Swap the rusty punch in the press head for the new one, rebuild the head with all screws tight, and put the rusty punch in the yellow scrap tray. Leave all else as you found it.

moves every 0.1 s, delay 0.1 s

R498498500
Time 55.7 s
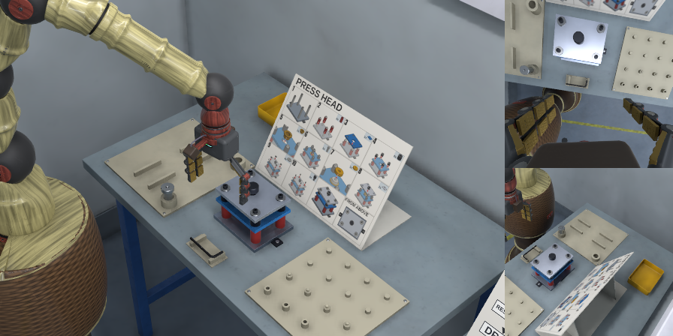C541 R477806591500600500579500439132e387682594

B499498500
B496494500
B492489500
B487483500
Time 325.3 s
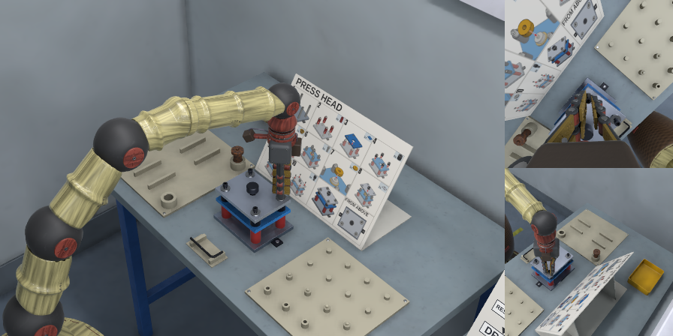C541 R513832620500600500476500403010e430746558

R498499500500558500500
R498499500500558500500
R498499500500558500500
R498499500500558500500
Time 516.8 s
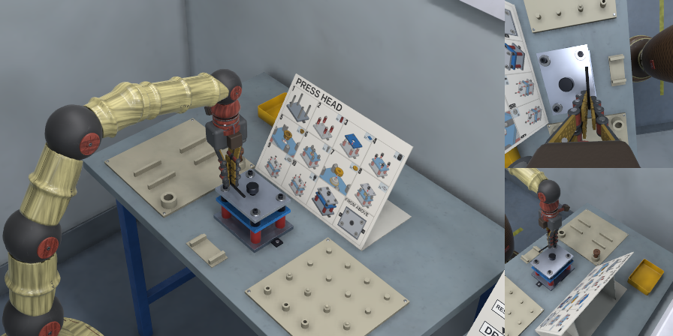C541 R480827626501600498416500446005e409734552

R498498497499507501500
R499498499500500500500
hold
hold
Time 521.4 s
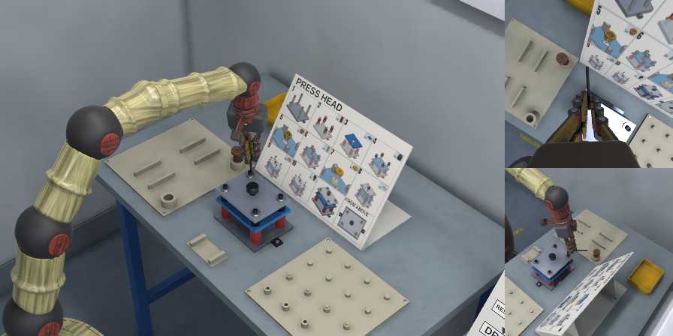C541 R495825646506598520596499474005e417739559

hold
R499501499
R498501499
hold
R497501499
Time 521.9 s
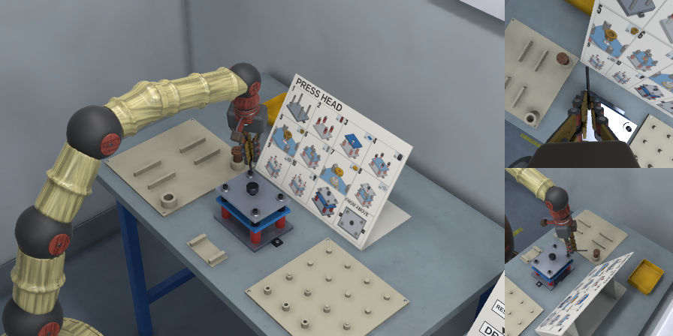C541 R494825646506598520596500474005e417739559

hold
R498500498
R499500497
R500500498498501501500
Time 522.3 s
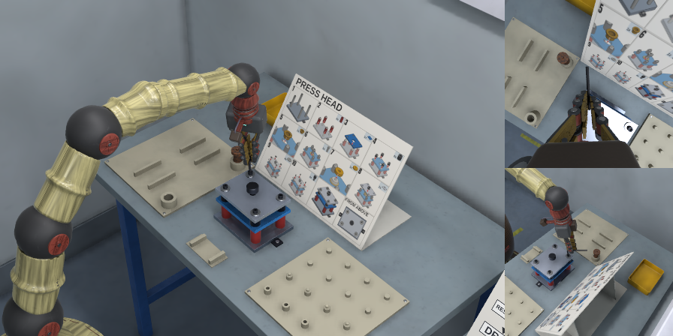C541 R494825646506598520596500474005e417739559

R501501499495502502500
R501501500492503502500
R501501501491504502500
R502501500492505502500
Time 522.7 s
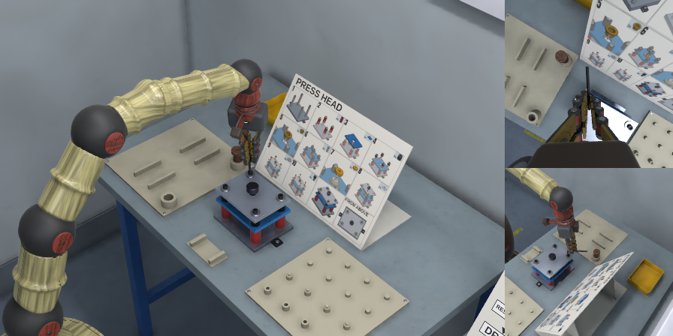C541 R494826647504599513596500471005e419741562

R502501500494506502500
R501501499497505501500
R501501498499503500500
R500500498500500500500
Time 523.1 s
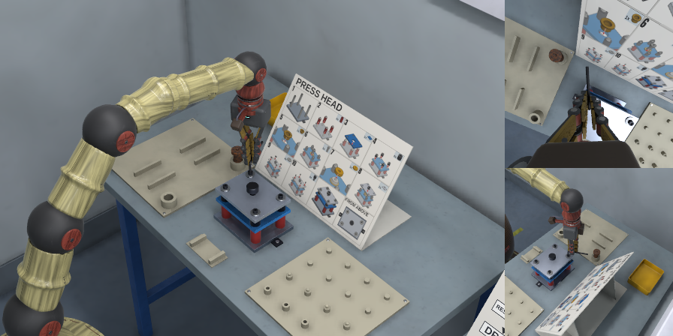C541 R495827648502600504593500464005e423745568

R500501498500497500500
hold
R500501498
hold
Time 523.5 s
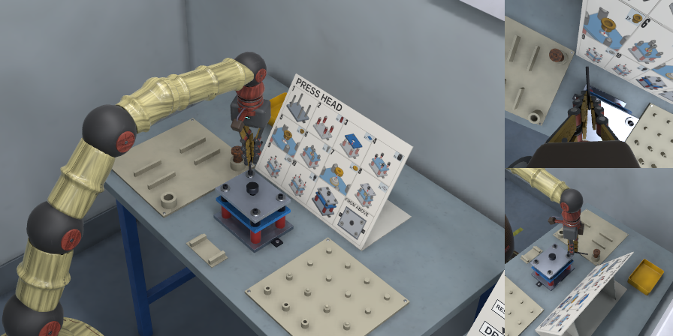C541 R495827648502600504594500465005e423745568

hold
R501501498500503500500
R502500497500509500500
R503499497500518500500
R504499496500527500500
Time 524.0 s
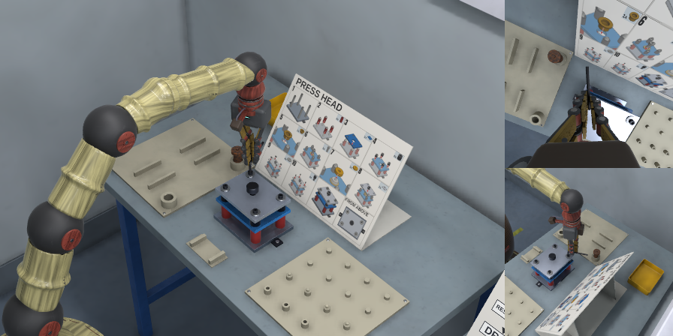C541 R495827648502600504592500460005e423746568

R504499495499532499500
R504499494499533499500
R503499493500533499500
R502499493500533500500
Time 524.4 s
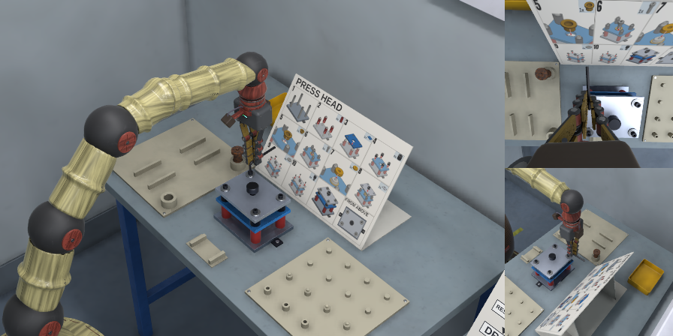C541 R497827646503600502565500424005e423746568

R502499493499533500500
R501499493499534500500
R500499492499534500500
R499499492499533500500
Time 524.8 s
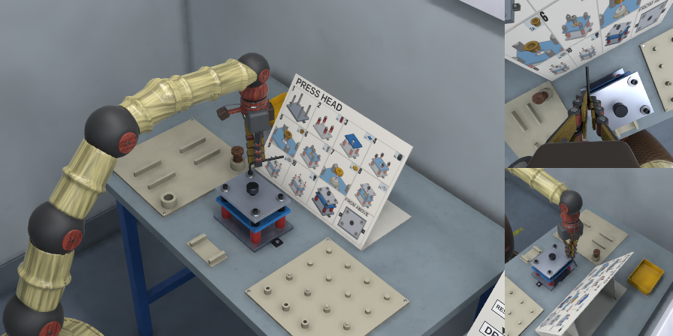C541 R498827644504600501521500402005e423746567

R499499492499533500500
R498499493499534500500
R497499493499534500500
R496499493499533500500
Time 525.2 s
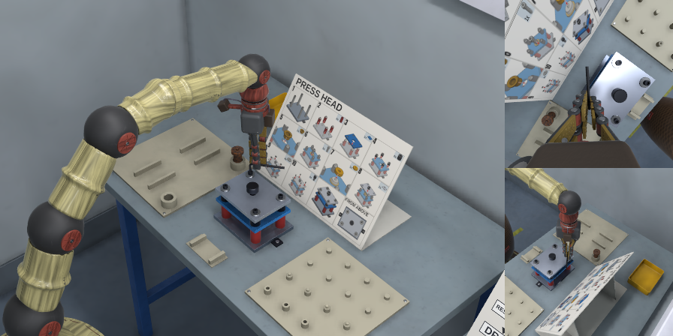C541 R498827642503600499471500404005e423745567

R496499494499531500500
R496499495499528500500
R496499496499523500500
R497499496499517500500
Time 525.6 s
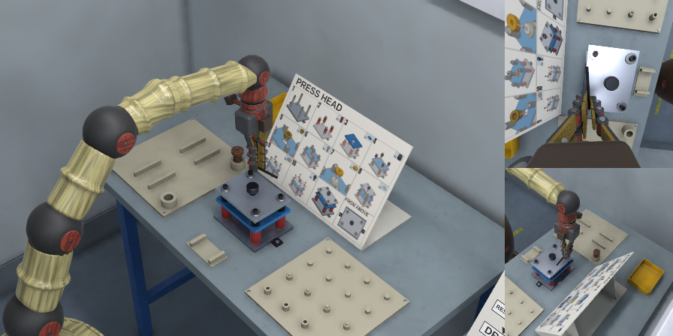C541 R497827640502600498432500427005e423745566

R497499497499513500500
R497499497499512500500
R497499497499512500500
R497499497499512500500
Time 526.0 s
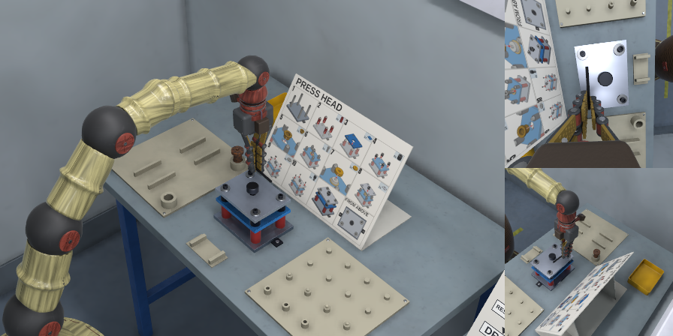C541 R496827639501600497418500443005e423744565

R497499497499512500500
R497499497499512500500
R497499498499512500500
R497499498498512500500
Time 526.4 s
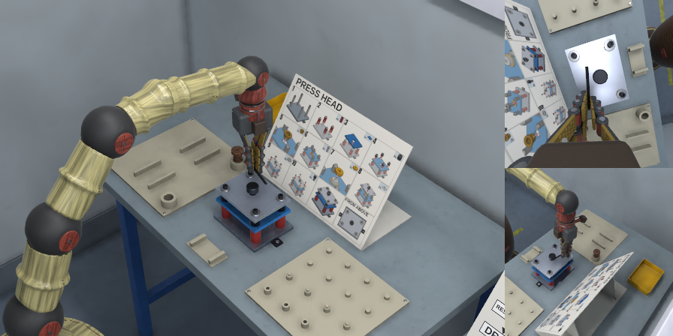C541 R495827639501600497410500457005e422744565

R496499498498514500500
R499498499500499500500
hold
hold
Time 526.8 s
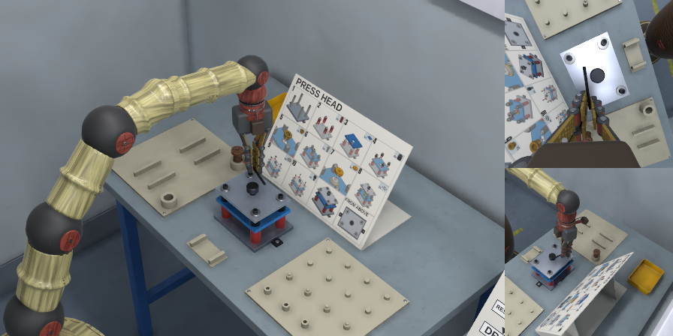C541 R495827639501600496407500462006e422744565

hold
hold
R499498499500495500500
R500498499500488500500
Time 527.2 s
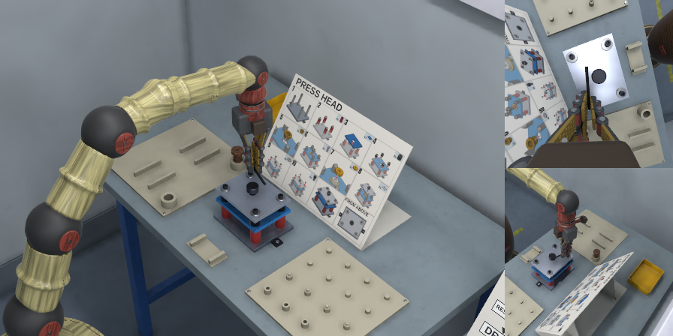C541 R495827639501600497409500459005e422744565

R500498499500490500500
hold
hold
R499497499499499500500
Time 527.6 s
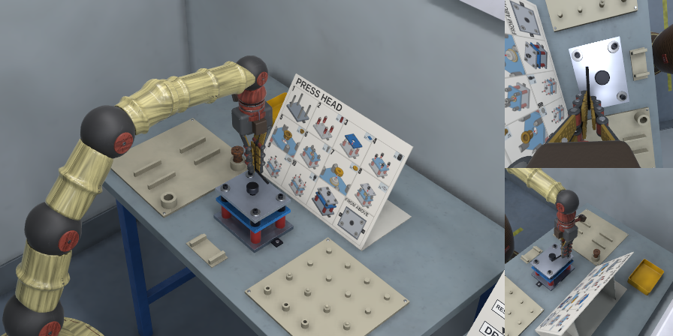C541 R496827639502600497414500450005e422744565

R498496500498499499500
R498493499
R499490499
hold
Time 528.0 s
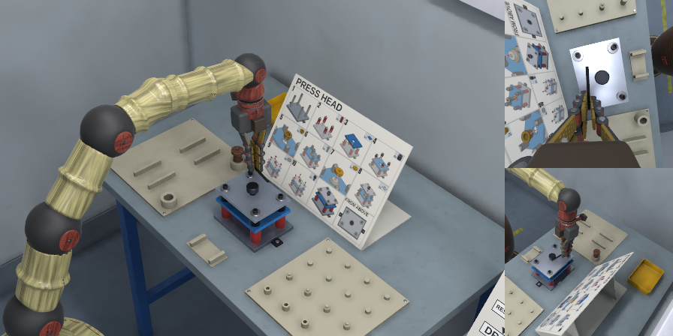C541 R496826639503600495414500449005e422744566

hold
hold
hold
R501490499499485499500
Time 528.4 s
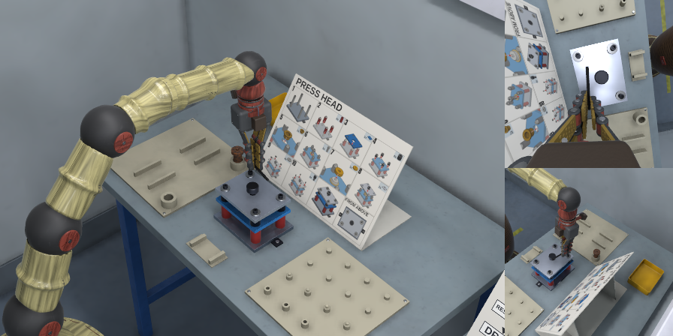C541 R496825639503600495414500449005e422744566

R503483499499469499500
R503481496499462498500
R504486491499461498500
R504490488499460498500
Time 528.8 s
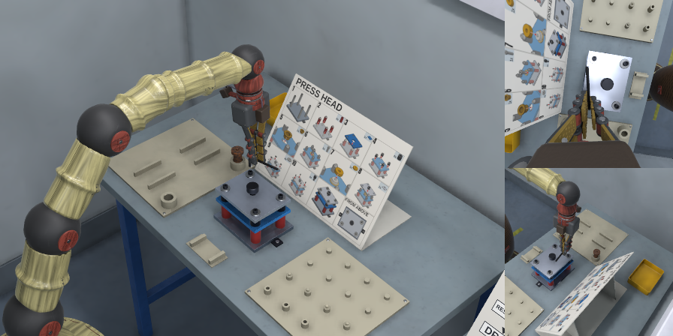C541 R497819638507600496445501417005e421743565

R503494487499460498500
R502497486499460498500
R501497486500460498500
R500498486501460498500
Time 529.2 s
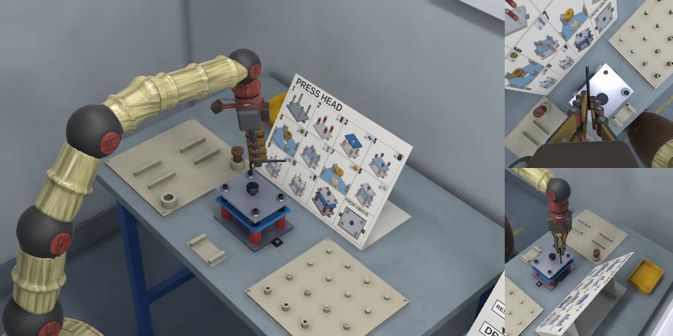C541 R498818633512599500502500400005e417739559

R499498485501460497500
R498498484501460498500
R497497484501459498500
R497499484501459498500
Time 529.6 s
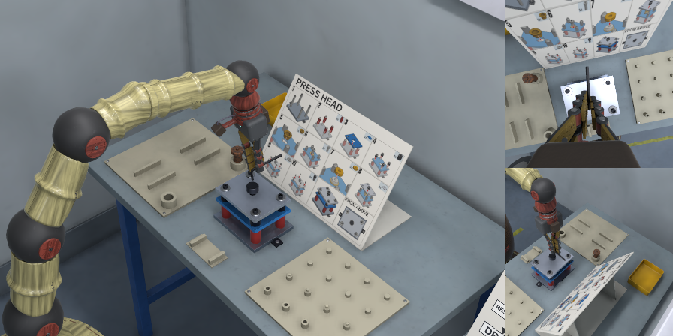C541 R498817627512599510558501419005e413735551

R497499484501460499500
R497498482502460499500
R497498481502460499500
R496499481502460499500
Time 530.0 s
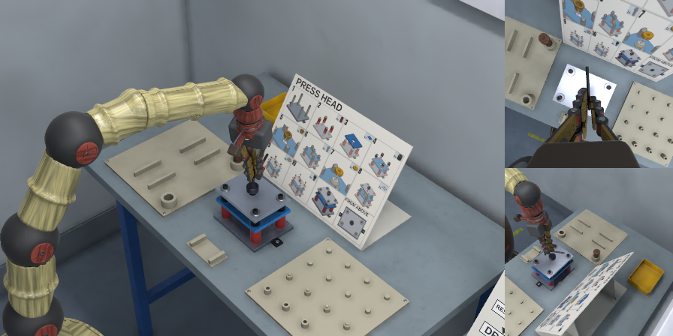C541 R497818620506598518594500467005e411733545

R496502481502459500500
R496505482502459500500
R497509484502461501500
R497511489501468501500
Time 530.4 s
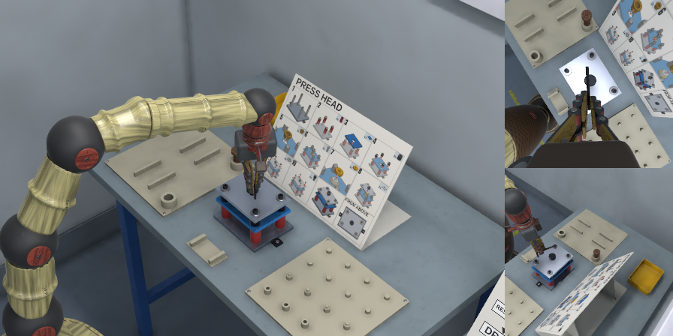C541 R496819612494598521596500526005e412732541

R498511493501476500500
R498506497501487500500
R498501499500495500500
hold
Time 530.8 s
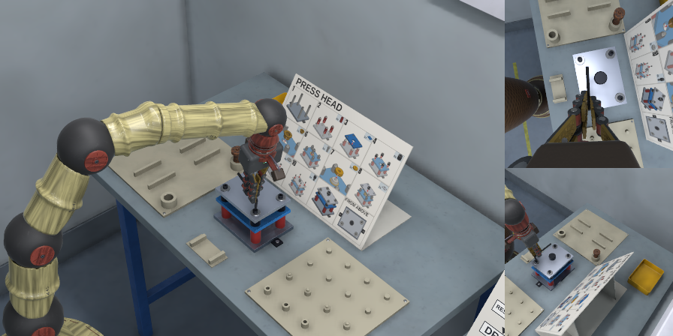C541 R496824610487597520585500553005e416734542

hold
hold
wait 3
R498499500
hold
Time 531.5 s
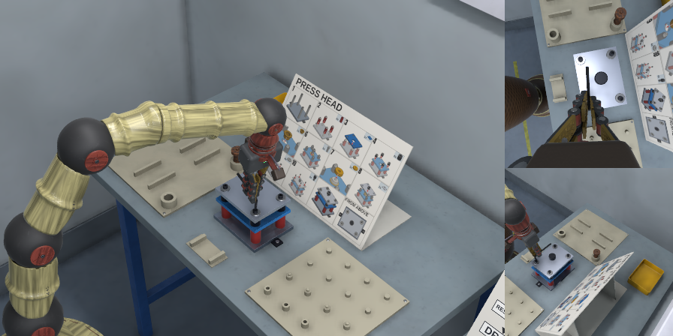C541 R496824610487597520584500554005e417735543

hold
hold
R499499499
R499501499501500499500
R499502499
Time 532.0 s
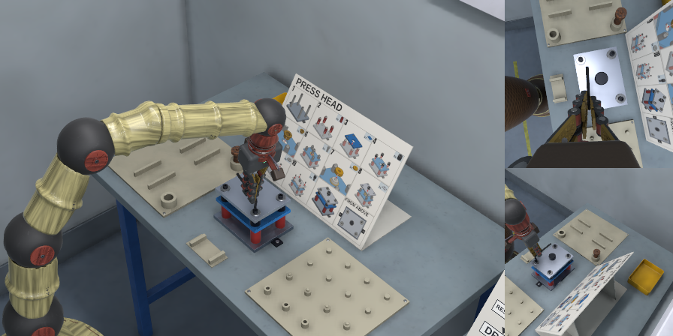C541 R495824610487597520584500554005e417734543

R499501499
R499501500
R498501499
hold
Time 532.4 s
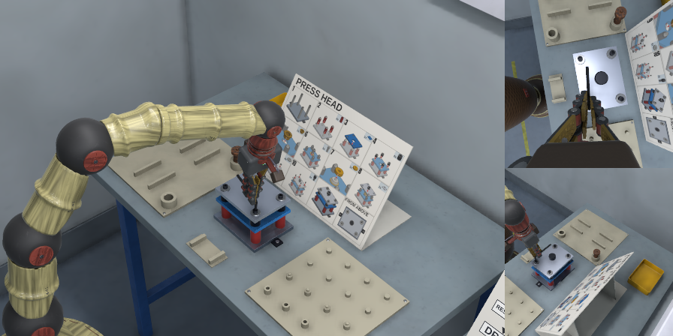C541 R495825610488597520584499554005e416734542

hold
R497501498
hold
R498501498
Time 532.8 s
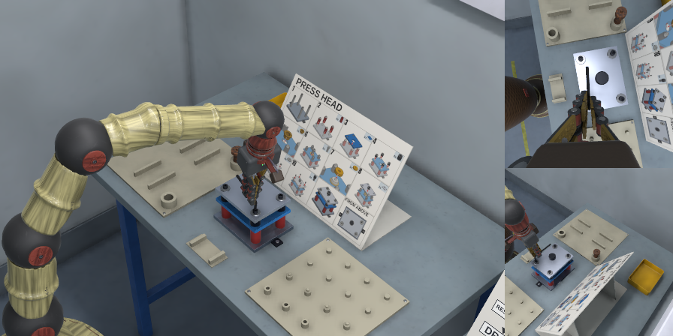C541 R495825609488597520584499554005e416734542

R499500498
R500500499498501500500
R500501500496502498500
R499501502494503496500
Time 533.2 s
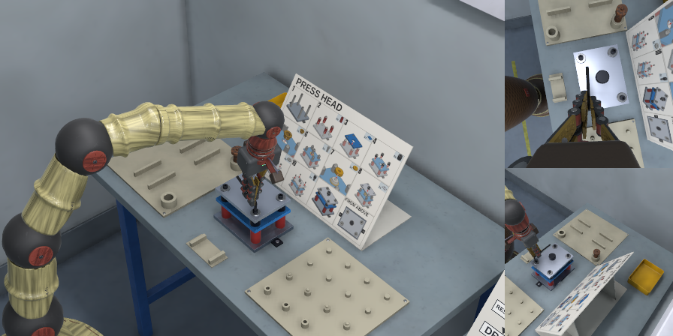C541 R495826609489598519585500553005e416734542

R498501502493504495500
R499501502493504496500
R499501502494505497500
R499501502496505498500
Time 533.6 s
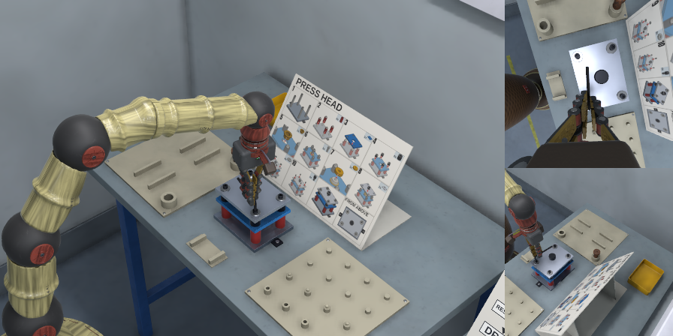C541 R495827610496600508588500548005e414734545

R500500501499504499500
R500501500
R499502499501498499500
hold
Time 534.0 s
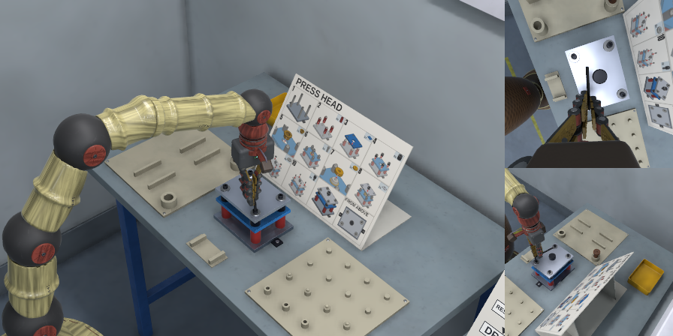C541 R495827611497600506590500544005e415735546

R499502499500498500500
hold
hold
R500502499501503500500
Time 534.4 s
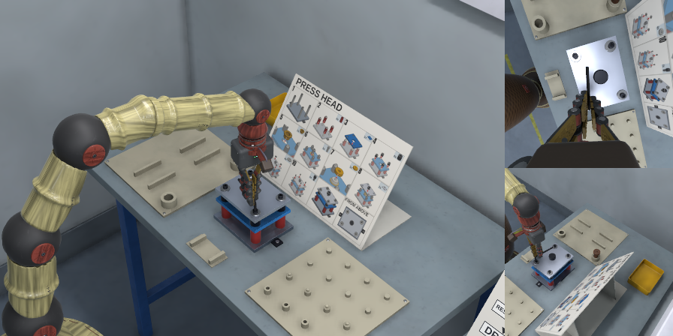C541 R495827611498600505589500546005e414735546

R501501500501509500500
R502500500501518500500
R504500501500527500500
R505500500500532500500
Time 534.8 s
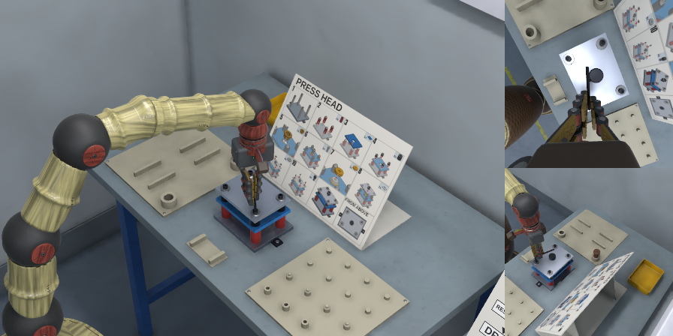C541 R495827611499600506596500528005e414735546

R505500499501534500500
R505500498501534499500
R505500498501534499500
R505500497500534500500
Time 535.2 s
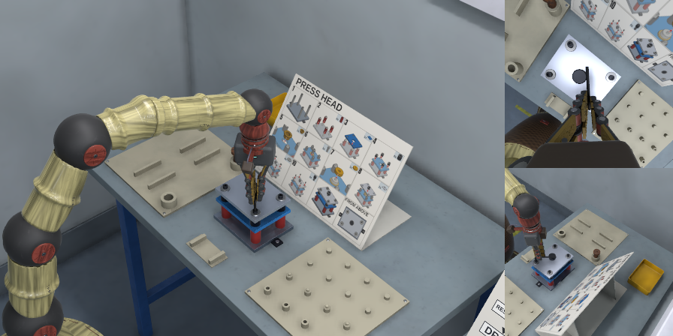C541 R498827611501600506598500479005e415735546

R505500496500534500500
R504500496500534499500
R503500495500534499500
R503500494501535499500
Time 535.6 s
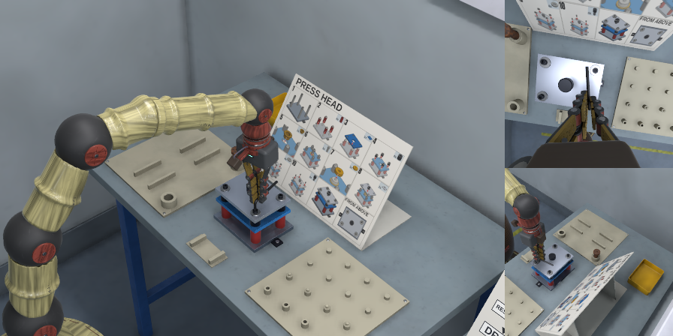C541 R500827610504600505575500434005e415735546

R503500494501535499500
R502500493500535499500
R501500493500535499500
R500500493500533499500
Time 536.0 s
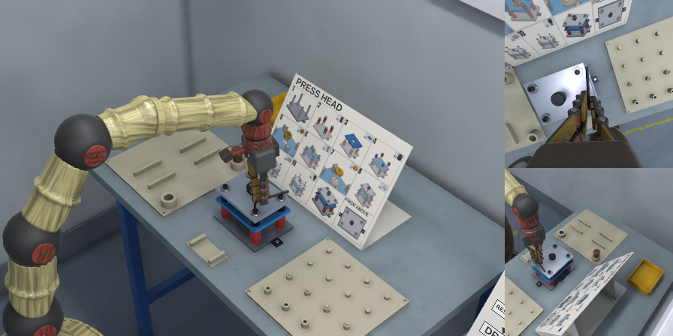C541 R501827608506600503534501406005e415735546

R499500494500529499500
R499500495499523500500
R499500496499518500500
R499500496500513499500
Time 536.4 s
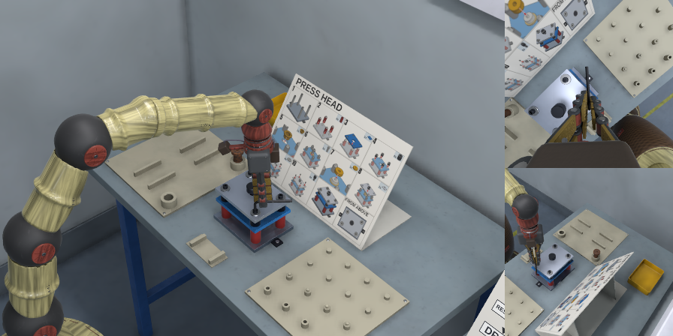C541 R502827607506600500498500400005e415735546

R498500497500508499500
R498500498500506499500
R498500498499506500500
R498500498499506500500
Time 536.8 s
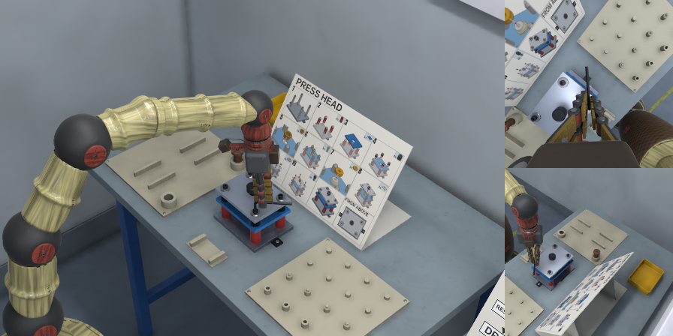C541 R502827606506600500488501401005e415735546

R498500498500506500500
R498500497500505500500
R498500498500505500500
R498500498500506500500
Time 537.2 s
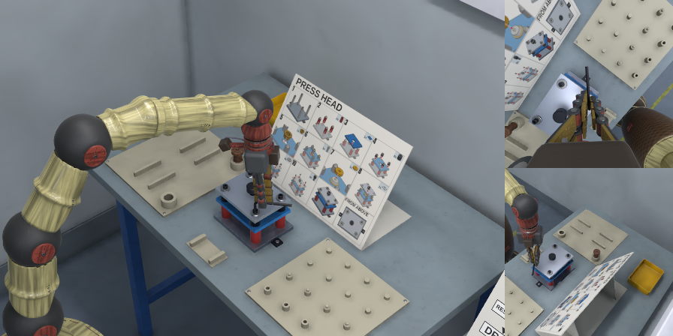C541 R502827606506600500482501402005e415735546

R498500498500506500500
R498500498499506500500
R498500498499506500500
R498500498500506500500
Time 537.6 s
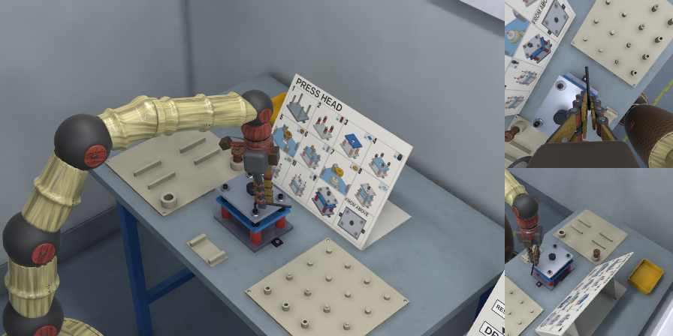C541 R502827606506600499476500403005e415735546

R498500498500505500500
R498500498500505500500
R498500498500506500500
R498500498500506500500
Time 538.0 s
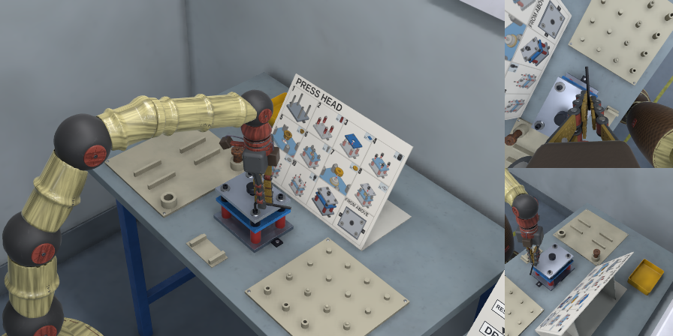C541 R502827605506600499472501404005e414735546

R498500498500506500500
R498500497500508500500
R498500497499511500500
R498500497499513500500
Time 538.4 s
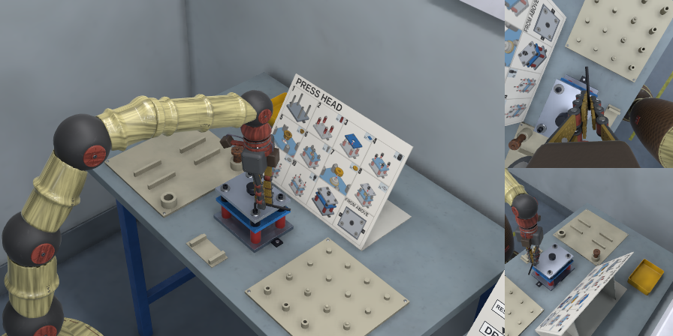C541 R501827605506600499464501407005e414735546

R497500497500513500500
R499498499500500500500
hold
hold
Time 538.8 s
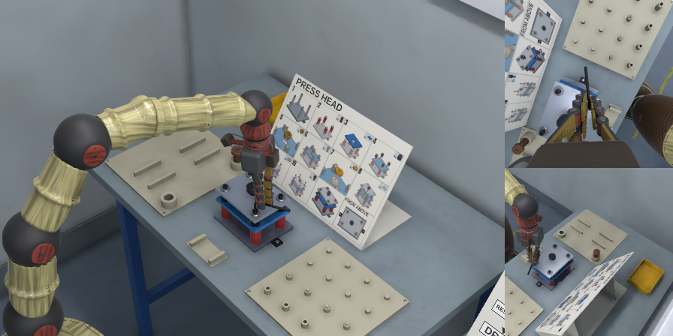C541 R501827605506600498462500408005e414735546

hold
hold
R499498499500495500500
R499498500500488500500
R499498500500490500500
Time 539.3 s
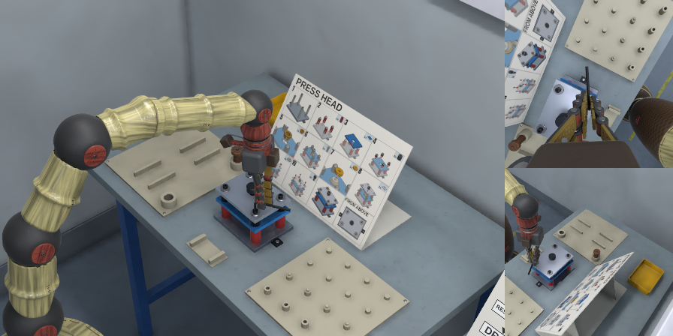C541 R501827605506600498467501406005e414735546

hold
R499498498499499501500
hold
hold
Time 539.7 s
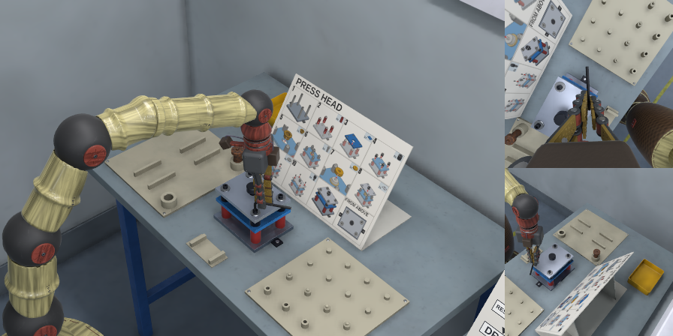C541 R502827606506600499473500404005e414735546

R498497499500499498500
R498496499
R498493499500500498500
R499492499
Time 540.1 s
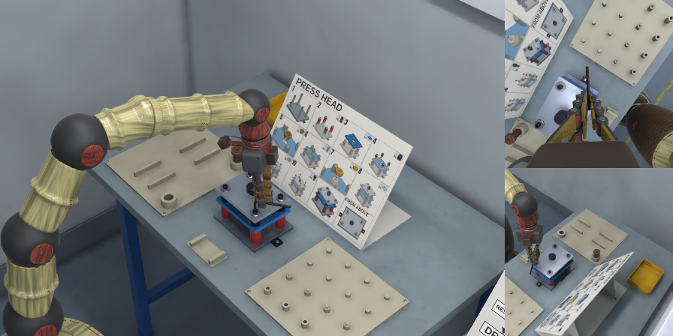C541 R501826606508600499474501404005e413734545

hold
hold
hold
R499498499
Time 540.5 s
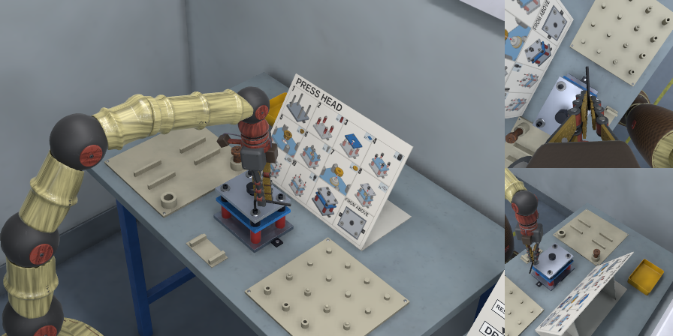C541 R501825605509600499473501404005e413734545

R498497500500499500500
R492492508499493498500
R484487519499487496500
R473488532499480493500
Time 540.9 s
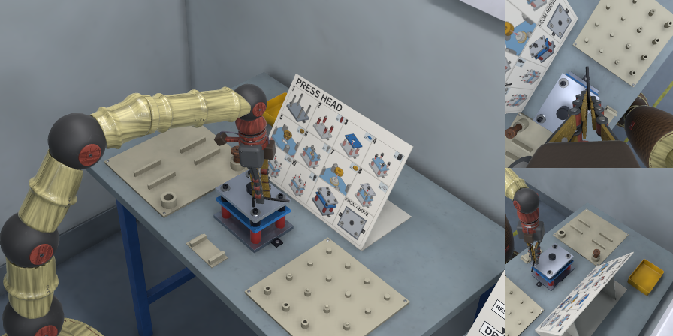C541 R499823608510599499480501402005e412733545

R465494541500475492500
R464498541501476492500
R469499535501479494500
R479501523501485496500
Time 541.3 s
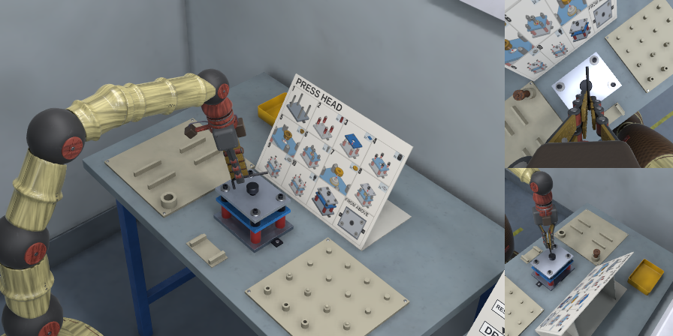C541 R485822624522598503514500401005e403731546

R489505513501491498500
R496505504
hold
R500499498501500500500
